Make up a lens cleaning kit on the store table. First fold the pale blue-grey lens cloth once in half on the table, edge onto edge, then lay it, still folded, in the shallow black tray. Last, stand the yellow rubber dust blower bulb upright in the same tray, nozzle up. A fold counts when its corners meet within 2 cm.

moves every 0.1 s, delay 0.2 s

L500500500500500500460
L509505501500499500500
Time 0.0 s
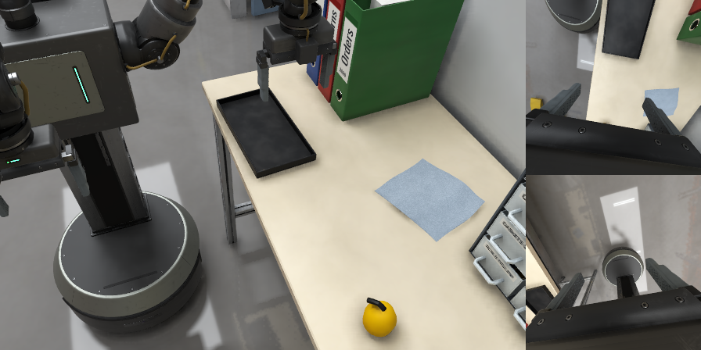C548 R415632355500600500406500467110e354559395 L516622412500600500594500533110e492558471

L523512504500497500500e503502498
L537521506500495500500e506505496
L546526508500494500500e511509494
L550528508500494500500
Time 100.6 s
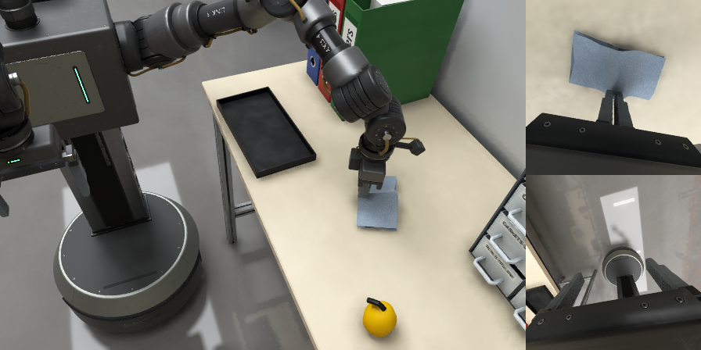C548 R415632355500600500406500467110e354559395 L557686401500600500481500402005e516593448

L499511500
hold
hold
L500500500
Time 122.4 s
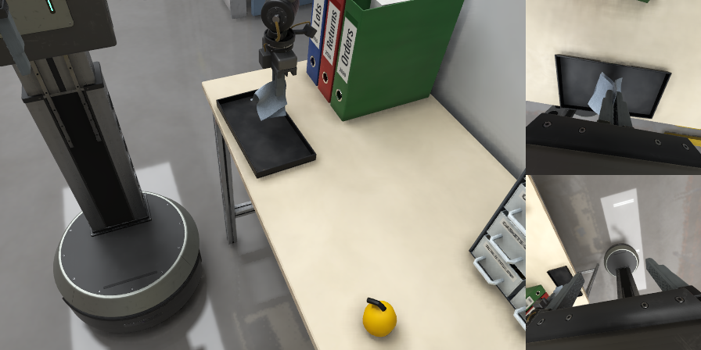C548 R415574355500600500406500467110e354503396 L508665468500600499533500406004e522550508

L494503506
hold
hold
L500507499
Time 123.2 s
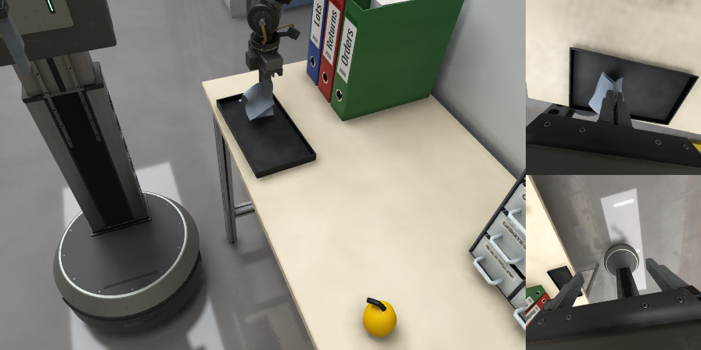C548 R415574355500600500406500467110e354503396 L503670473500600500537500407004e523553508

L499519502
L498519503
L499519503
L499520502
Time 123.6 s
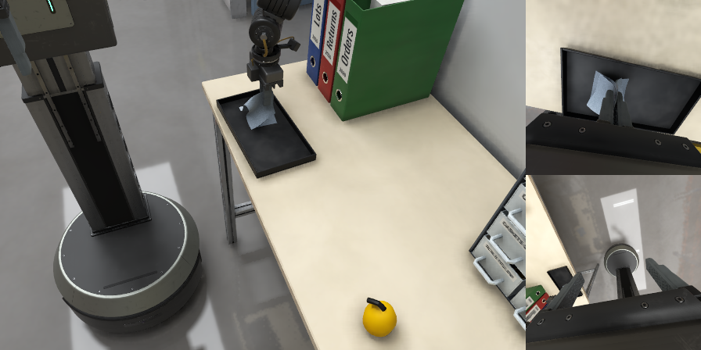C548 R415574355500600500406500467110e354503396 L503678473500600500537501407004e525561507

L499518501
L500512500
hold
hold
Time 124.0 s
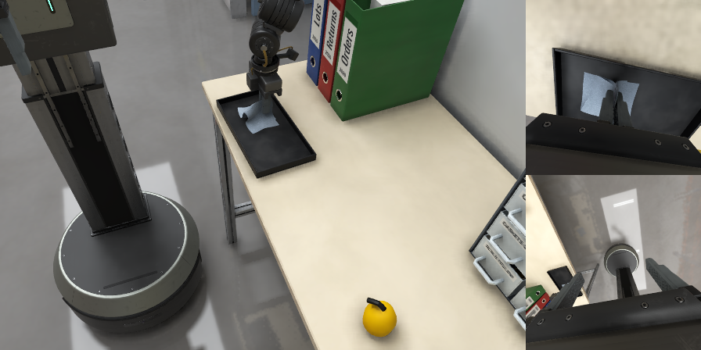C548 R415574355500600500406500467110e354503396 L503686474500600500537501407004e527569507

hold
hold
L500501500500500500540
L500500500500500500540
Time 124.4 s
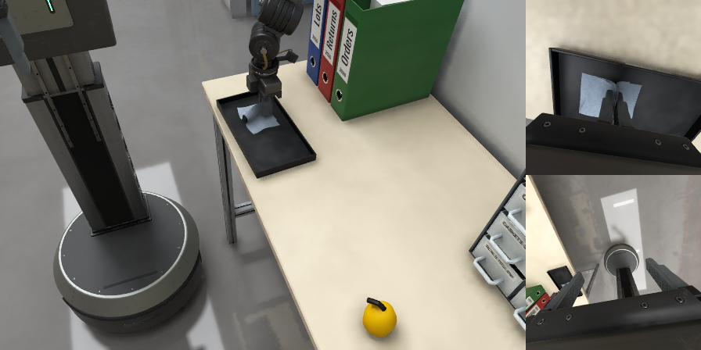C548 R415574355500600500406500467110e354503396 L503686474500600500537500407004e527569507

L500498500500500500540
L500495500500500500540
L500493500500500500540
L499489500500500500532
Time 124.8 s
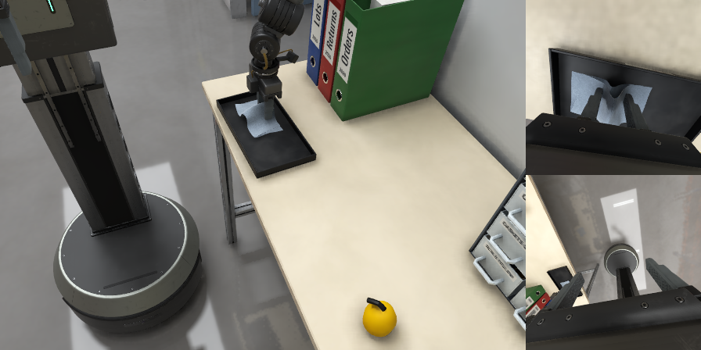C548 R415574355500600500406500467110e354503396 L503686474500600500537500407053e527568507

L499478499
L500467499
L501464500
L500468500
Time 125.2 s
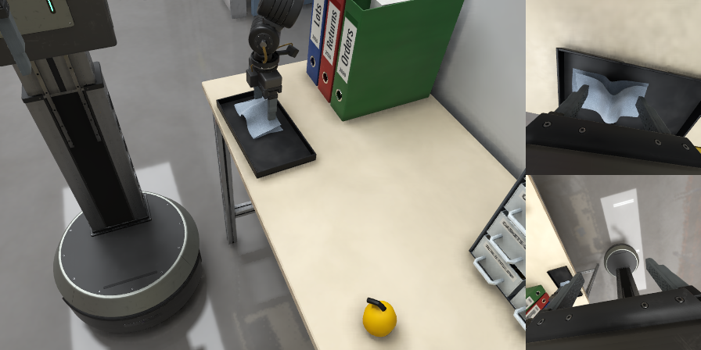C548 R415574355500600500406500467110e354503396 L503681474500600500537500407085e526565507

L499480500
hold
L500500500500500500500
L501501500
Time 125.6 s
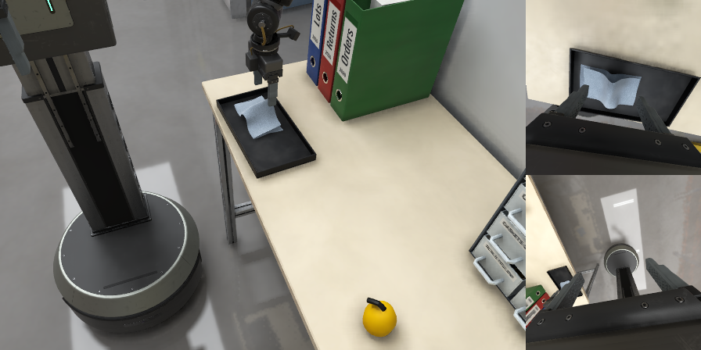C548 R415574355500600500406500467110e354503396 L503670474500600500537500407085e523552508

hold
hold
L488510494499500500471
L477521489
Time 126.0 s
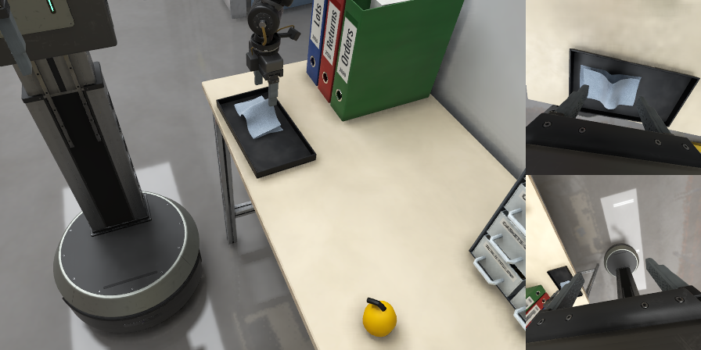C548 R415574355500600500406500467110e354503396 L503670474500600500537500407085e523553508

L471534487
L475538488
L483537492
L490531496
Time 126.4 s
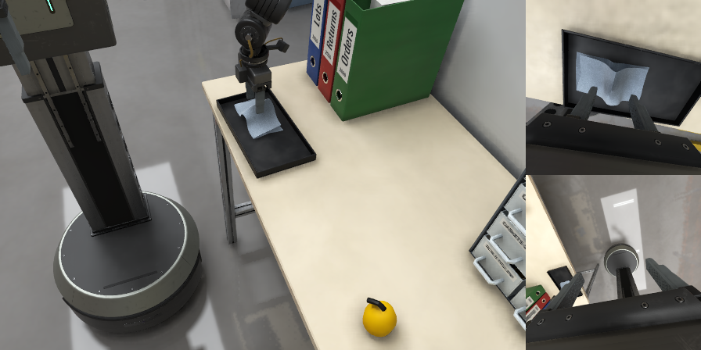C548 R415574355500600500406500467110e354503396 L494681470500600499537500407056e527572506

L496519500
hold
L500501500
hold
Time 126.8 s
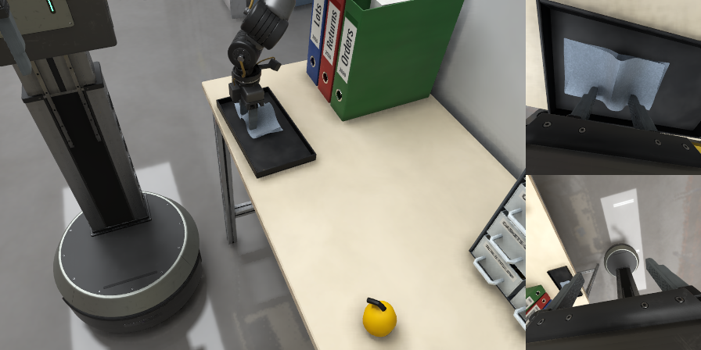C548 R415574355500600500406500467110e354503396 L492689469500600499537499407056e528583505

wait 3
L500501500
L500503500
L500504500
L500504500
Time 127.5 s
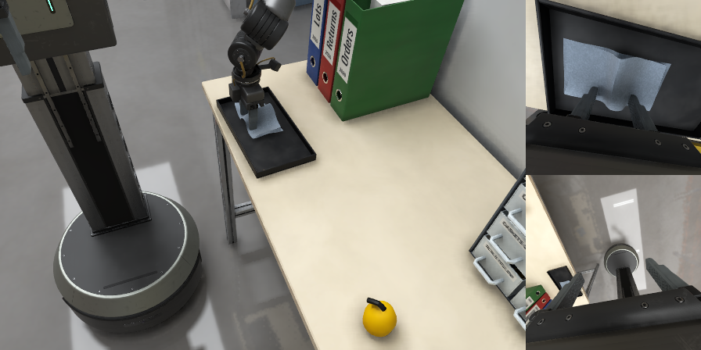C548 R415574355500600500406500467110e354503396 L492690469500600499537500407056e528583505

hold
hold
hold
L499504500500500500540
L499503500500500500540
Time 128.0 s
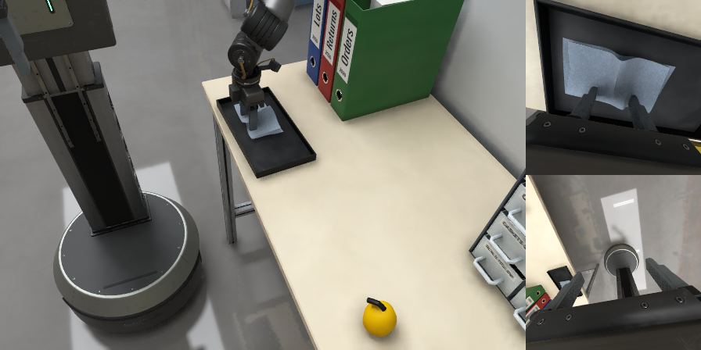C548 R415574355500600500406500467110e354503396 L492690469500600500537500407056e528583505

L500503500500500500540
L500503500500500500533
hold
L500504500
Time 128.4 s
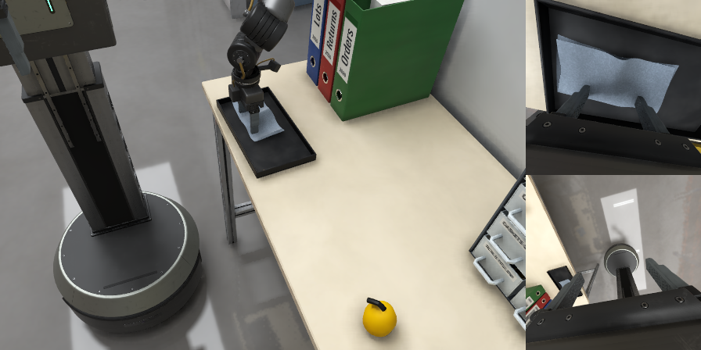C548 R415574355500600500406500467110e354503396 L492690469500600500537500407088e528584505

hold
hold
L500503500
hold
hold
L500504500
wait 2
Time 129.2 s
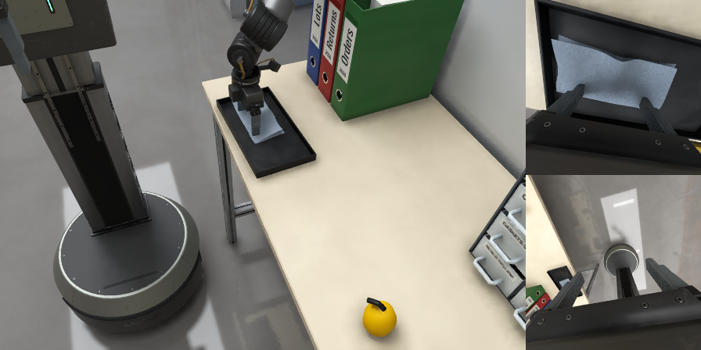C548 R415574355500600500406500467110e354503396 L492690469501600500537500407098e528584505

L501491500500500501500
L502478501
L508468503
L512466506
L515471508
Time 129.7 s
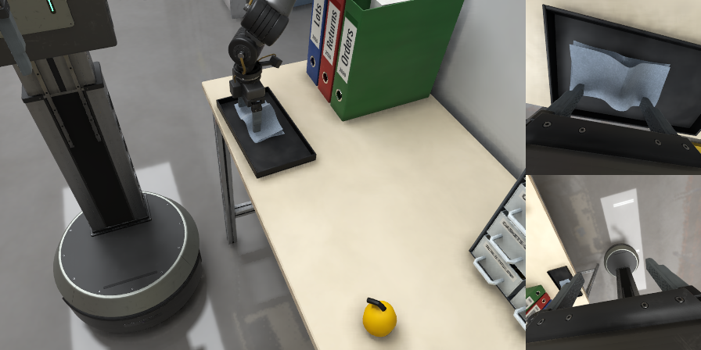C548 R415574355500600500406500467110e354503396 L493684469500600500537500407100e528577506

L514479507
L510489505
hold
hold
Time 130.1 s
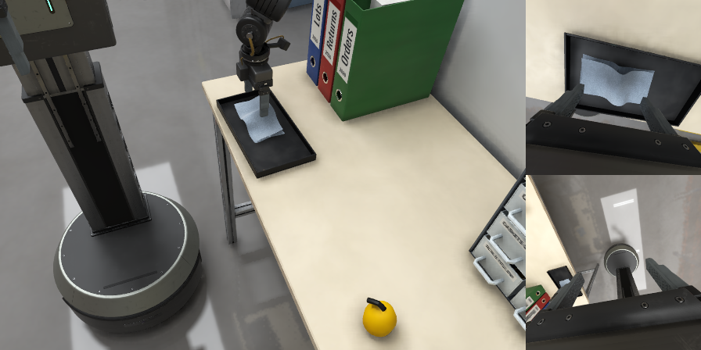C548 R415574355500600500406500467110e354503396 L498675472500600500537500407100e526561507

hold
L499499500
L498500498500499500460
L497502495499499500460
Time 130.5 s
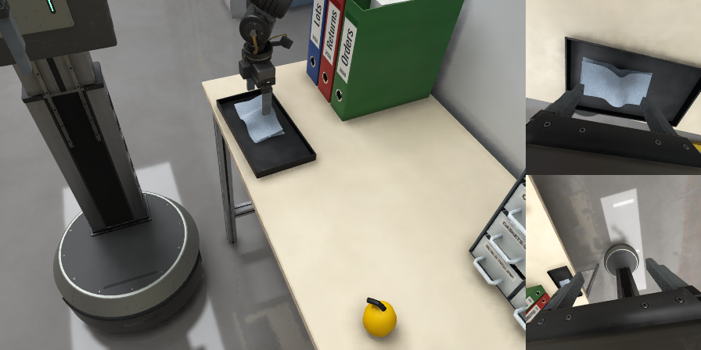C548 R415574355500600500406500467110e354503396 L498675472500600500537500407100e526561507

L497503494499500500460
L498502496500500500460
L499500499500500500460
L500500500500500500460
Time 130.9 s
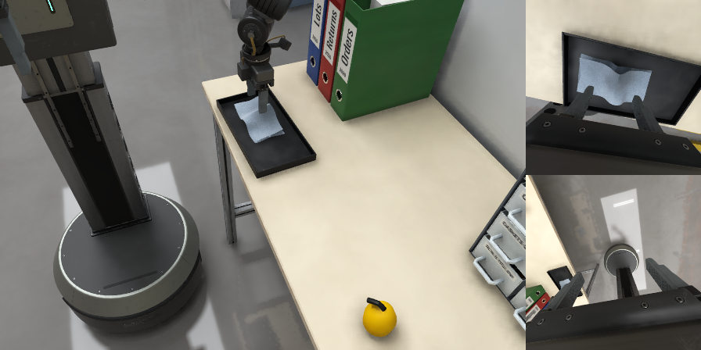C548 R415574355500600500406500467110e354503396 L498675470500600499537500407057e526563506

L496504497500500500465
L488512490
L483517487
L484517489
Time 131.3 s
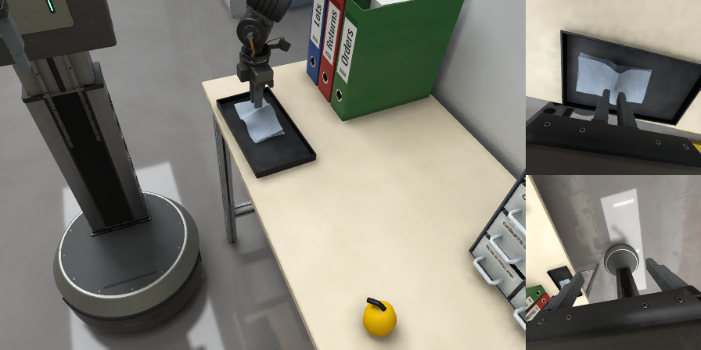C548 R415574355500600500406500467110e354503396 L496677469499600499537500407006e527567506

L489515494
L491514497
L494514499
L497514499
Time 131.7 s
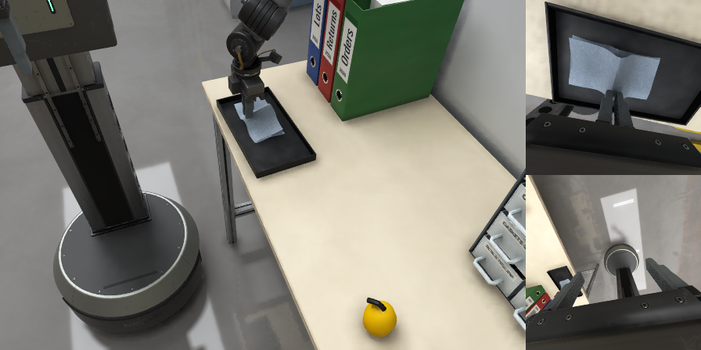C548 R415574355500600500406500467110e354503396 L491683466499600499537500407006e528581505

L500513500
L500512500
L500508500
L500504500500500500497
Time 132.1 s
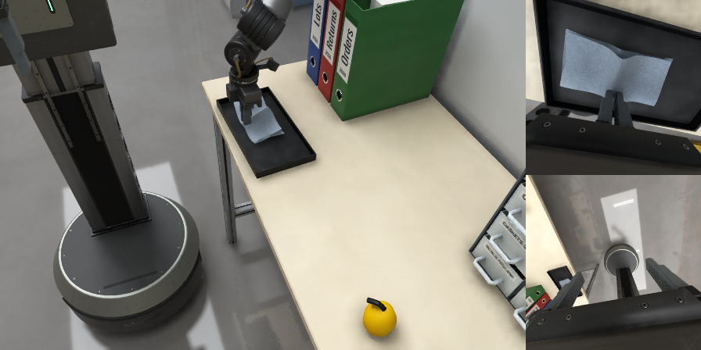C548 R415574355500600500406500467110e354503396 L490688466499600499537500407006e528587505

hold
hold
L500500500500500500507
hold
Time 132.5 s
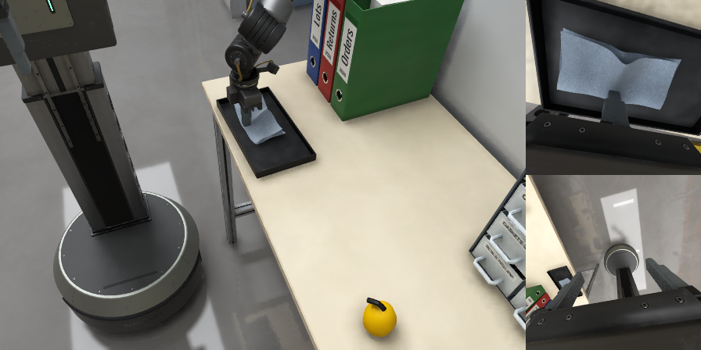C548 R415574355500600500406500467110e354503396 L490689466499600499537500407000e528587505

hold
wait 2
L500502500
L500503500
L499504500
